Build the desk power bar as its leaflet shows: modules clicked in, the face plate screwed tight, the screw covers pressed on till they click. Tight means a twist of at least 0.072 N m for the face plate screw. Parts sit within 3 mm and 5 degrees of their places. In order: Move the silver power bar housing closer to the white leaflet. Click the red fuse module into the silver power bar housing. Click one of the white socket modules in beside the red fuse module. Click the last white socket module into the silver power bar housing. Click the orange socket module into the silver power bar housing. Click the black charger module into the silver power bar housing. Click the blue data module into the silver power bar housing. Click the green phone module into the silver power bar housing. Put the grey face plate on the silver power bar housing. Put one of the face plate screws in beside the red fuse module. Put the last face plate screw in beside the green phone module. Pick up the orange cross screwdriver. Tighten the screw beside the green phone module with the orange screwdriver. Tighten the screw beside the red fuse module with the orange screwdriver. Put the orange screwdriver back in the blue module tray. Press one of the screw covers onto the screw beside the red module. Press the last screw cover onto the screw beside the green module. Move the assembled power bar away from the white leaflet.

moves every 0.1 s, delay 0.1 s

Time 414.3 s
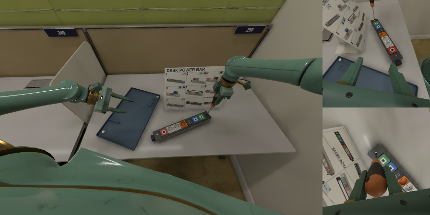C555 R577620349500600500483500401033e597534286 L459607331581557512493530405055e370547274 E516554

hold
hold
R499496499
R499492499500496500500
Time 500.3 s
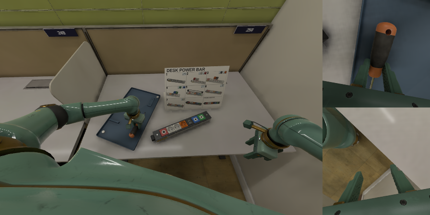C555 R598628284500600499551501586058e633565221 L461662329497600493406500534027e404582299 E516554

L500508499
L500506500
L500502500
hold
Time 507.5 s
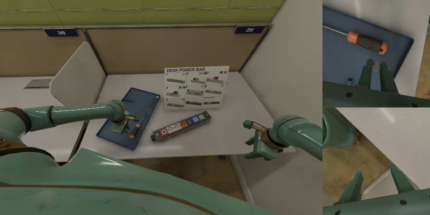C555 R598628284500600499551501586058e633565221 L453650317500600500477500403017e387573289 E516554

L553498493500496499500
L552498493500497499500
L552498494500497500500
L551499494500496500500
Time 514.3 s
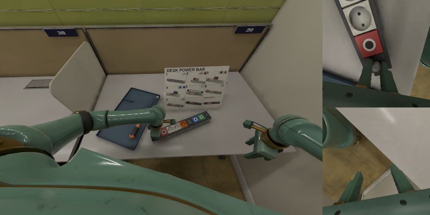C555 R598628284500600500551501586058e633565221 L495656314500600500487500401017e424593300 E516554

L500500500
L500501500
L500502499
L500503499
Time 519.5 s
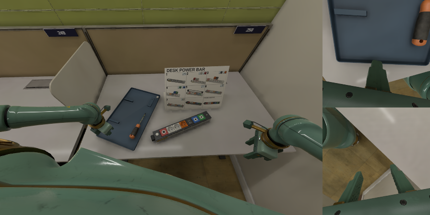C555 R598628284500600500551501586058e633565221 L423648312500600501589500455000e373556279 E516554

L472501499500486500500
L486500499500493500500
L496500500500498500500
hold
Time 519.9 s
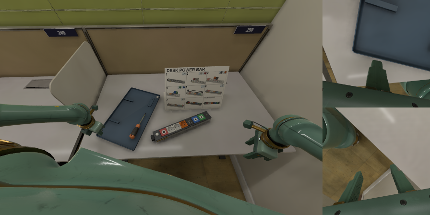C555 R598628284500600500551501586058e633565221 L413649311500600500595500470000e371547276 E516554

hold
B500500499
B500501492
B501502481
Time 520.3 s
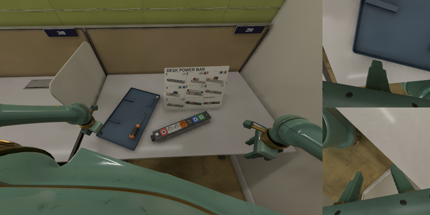C555 R598628284500600500551501586058e633565221 L413649312500600500596500470000e371547276 E516554

B501503470
B501503459
L500499499 B502504449
B503505441
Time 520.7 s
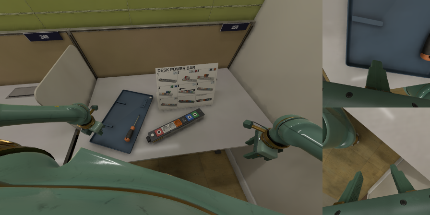C555 R598628284500600499551501586058e633565223 L413649312500600500595500470000e370547274 E516554

B503506434
B503507428
B503507424
B503506422
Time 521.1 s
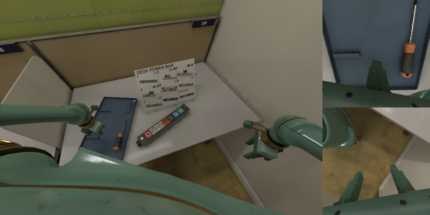C555 R598628284500600500551501586058e633565224 L413649311500600500595500470000e370547272 E516554

B503506422
B503507425
B503507429
B503506435
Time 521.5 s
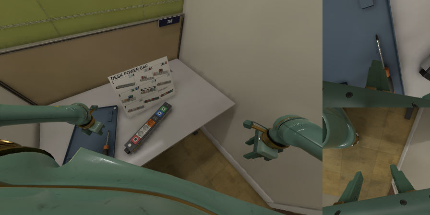C555 R598628284499600500551501586058e633565224 L413648311500600500595500470000e369547273 E516554

B502505442
B502504451
B502503461
B501502472
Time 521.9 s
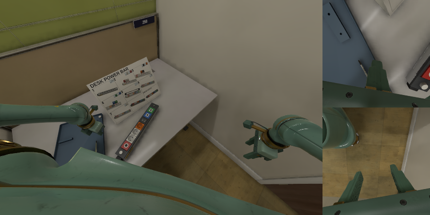C555 R598628284499600500551501586058e633565223 L413648311500600500595500470000e370547274 E516554

B500502484
hold
hold
hold
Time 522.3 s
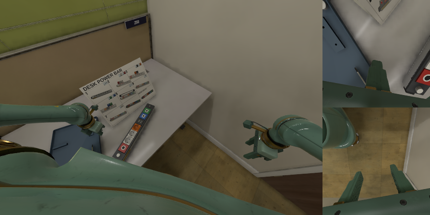C555 R598628284500600500551501586058e633565221 L413649311500600500595500470000e371547276 E516554

hold
hold
hold
Le499504496
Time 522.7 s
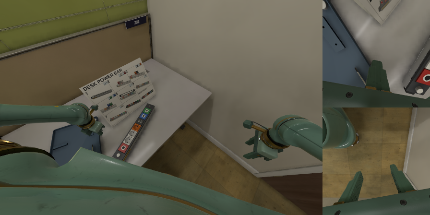C555 R598628284500600500551501586058e633565221 L413649311500600500595500470000e371547276 E516554

hold
Le499506494
hold
Le499507493
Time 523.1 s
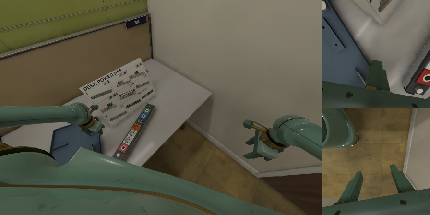C555 R598628284500600500551501586058e633565221 L414648311500600500595500470000e370549275 E516554

L499499500e499510490
L499500499e499512488
Le499516484
Le500520481
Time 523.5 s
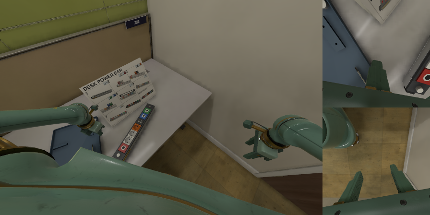C555 R598628284500600500551501586058e633565221 L414648311500600500595500470000e370552271 E516554

L499500499e502525477
Le505528476
hold
hold
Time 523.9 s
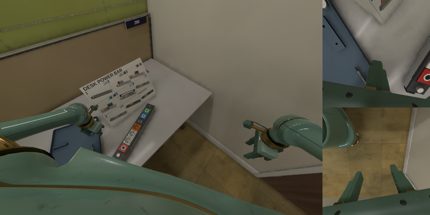C555 R598628284500600500551501586058e633565221 L414649311501600500595499470000e371563261 E516554

hold
L500500500500499500500
E514501
E540502
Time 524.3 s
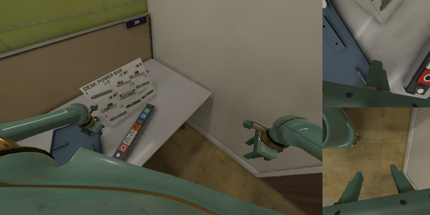C555 R598628283500600499552501586058e633565220 L414649312500600500596500470000e371564261 E516554

E567504
E579504
E569504
hold
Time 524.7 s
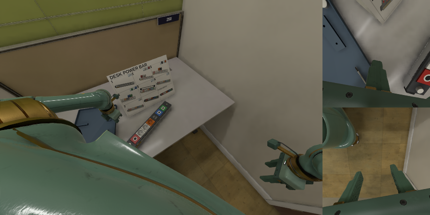C555 R608628256499600500572501569058e625564187 L437648332500600500584500446000e383564294 E531555

hold
hold
hold
hold
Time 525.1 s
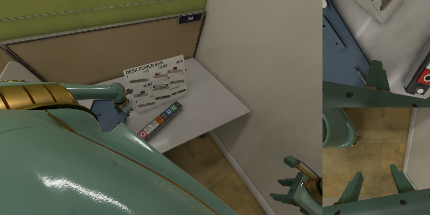C556 R610628245499600500579501561058e619564174 L448648338500600500578500438000e390563306 E537556

hold
hold
L495500510502504496500e496499494
L490501522505508491500
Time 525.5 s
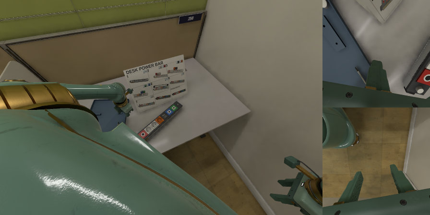C556 R610628245499600500579501561058e619564174 L448648339501600500578499437000e390563307 E537556

L485502532507510488500
L482501540510512486500
L480501544512514484500
L479501545513514484500e500516484
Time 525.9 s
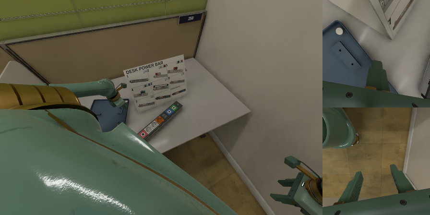C556 R610628245499600500579501561058e619564174 L441649354521597510565493424000e387563301 E537556

L479500545514513485500e506523488
L480500543513512487500e512527496
L484501534512510489500e514526501
L490501525510507491500
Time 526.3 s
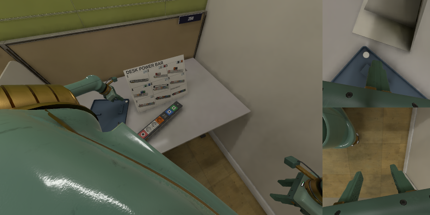C556 R610628245499600500579501561058e619564174 L432649373544588521548497412000e389571297 E537556

L495500513506504495500
L499499504
hold
hold
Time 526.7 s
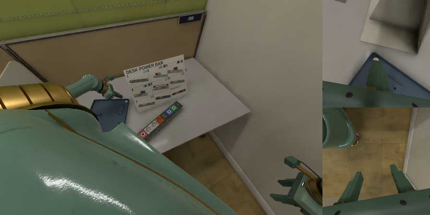C556 R610628245499600500579501561058e619564174 L430649378550583524543500410000e393577297 E537556

hold
hold
hold
L501500500
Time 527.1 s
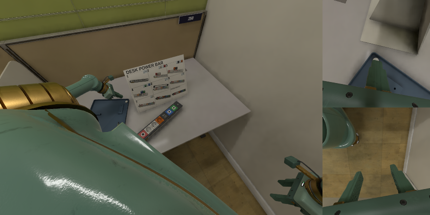C556 R610628245499600500579501561058e619564174 L431649378550583525543500410000e393577297 E537556

hold
hold
hold
L503507500
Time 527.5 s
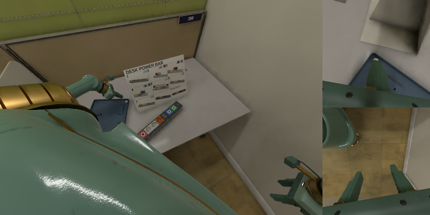C556 R610628245499600500579501561058e619564174 L431649378550583525543500410000e393577297 E537556

L505515501
L507519502
L507519503
L506518502500499500500
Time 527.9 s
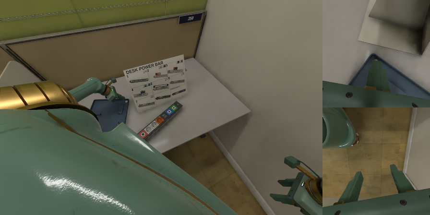C556 R610628245499600500579501561058e619564174 L433655378550583524543500410000e396580298 E537556

L506516501
L504510501
hold
hold
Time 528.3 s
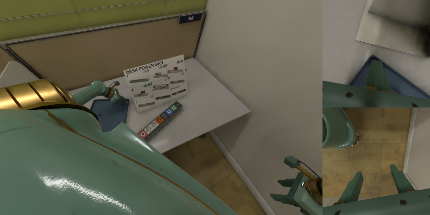C556 R610628245499600500579501561058e619564174 L435661379550583525544500410000e400585300 E537556

hold
hold
hold
L501501500
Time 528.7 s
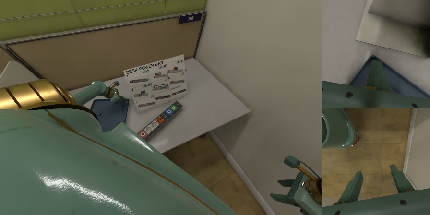C556 R610628245499600500579501561058e619564174 L435661379550583525544500410000e400585300 E537556

L502503501
L503503502
L503503502
L500500500
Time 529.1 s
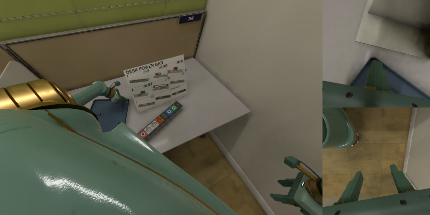C556 R610628245499600500579501561058e619564174 L436662380550583525544500410000e401586301 E537556

hold
L499500499
hold
hold
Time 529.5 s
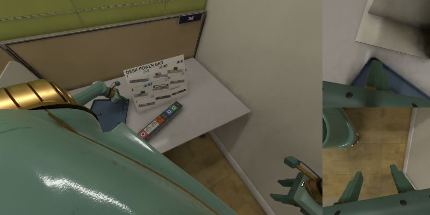C556 R610628245499600500579501561058e619564174 L436662380550583525544500410000e401585300 E537556

L500500500
hold
L500501500500501500500
L500502500
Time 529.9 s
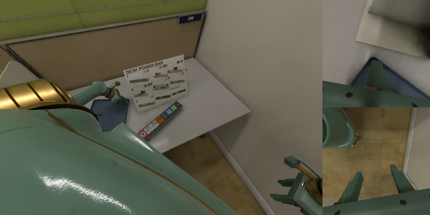C556 R610628245499600500579501561058e619564174 L436662380550583525544500410000e401585300 E537556

L499503500
L497502500
L494502499
L491502499
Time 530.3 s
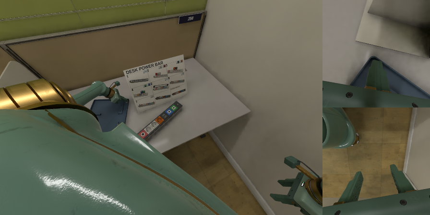C556 R610628245499600500579501561058e619564174 L435662380550583525543500410000e401586301 E537556

L489502499
L487502499
L485502499
L484502499
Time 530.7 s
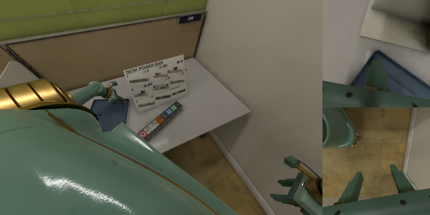C556 R610628245499600500579501561058e619564174 L430662380551583525543500410000e401585301 E537556

L483502499
L484502499
L485502498
L486502498
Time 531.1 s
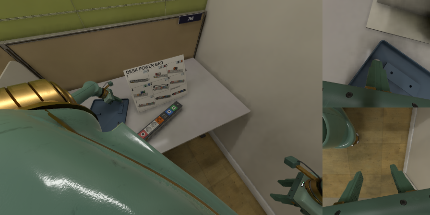C556 R610628245499600500579501561058e619564174 L423662379550583524543500410000e400585301 E537556

L489500497
L491500495
L494501496
L496502497
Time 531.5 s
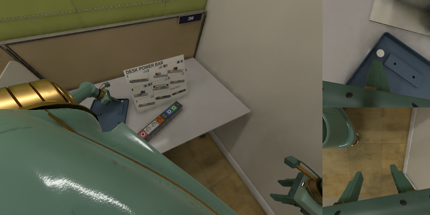C556 R610628245499600500579501561058e619564174 L419663377550583524543500410000e400584300 E537556

L497501498
hold
L500499500
hold
hold
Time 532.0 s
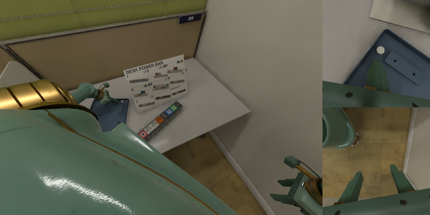C556 R610628245499600500579501561058e619564174 L418663377550583524543500410000e400584299 E537556

L499490500
L497478500500499500532
L498476501497494501500
L501481502493487503500
